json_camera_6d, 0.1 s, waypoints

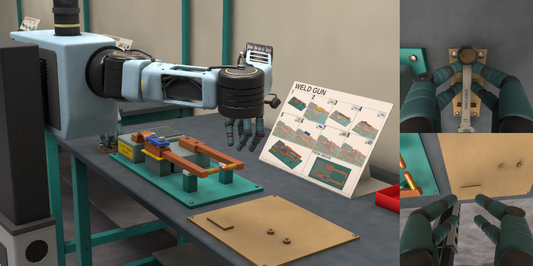R 106 27 1418, -16 97 19, 46 25 -85, 25, tips 19 -21 131, 19 21 132, -19 20 131, -19 -20 131. L -324 35 2033, 0 97 25, -55 -20 81, 11, tips 18 15 130, 19 -13 131, -19 -13 131, -19 14 131. Base. Camera 611, 1 -96 -27
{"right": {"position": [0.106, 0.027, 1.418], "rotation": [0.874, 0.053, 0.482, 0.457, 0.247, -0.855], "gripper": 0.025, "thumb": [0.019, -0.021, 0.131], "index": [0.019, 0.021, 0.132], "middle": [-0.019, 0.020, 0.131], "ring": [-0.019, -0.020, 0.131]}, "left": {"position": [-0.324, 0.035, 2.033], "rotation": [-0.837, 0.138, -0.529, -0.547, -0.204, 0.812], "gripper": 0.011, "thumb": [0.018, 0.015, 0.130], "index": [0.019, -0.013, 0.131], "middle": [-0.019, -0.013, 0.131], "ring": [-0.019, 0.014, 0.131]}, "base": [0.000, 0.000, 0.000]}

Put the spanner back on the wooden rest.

{"right": {"position": [0.105, 0.027, 1.418], "rotation": [0.877, 0.054, 0.478, 0.452, 0.246, -0.857], "gripper": 0.026, "thumb": [0.019, -0.021, 0.131], "index": [0.019, 0.021, 0.132], "middle": [-0.019, 0.020, 0.131], "ring": [-0.019, -0.019, 0.131]}, "left": {"position": [-0.323, 0.027, 2.031], "rotation": [-0.837, 0.138, -0.529, -0.547, -0.204, 0.812], "gripper": 0.000, "thumb": [0.018, -0.002, 0.123], "index": [0.019, 0.014, 0.115], "middle": [-0.019, 0.013, 0.116], "ring": [-0.019, -0.013, 0.116]}, "base": [0.000, 0.000, 0.000]}
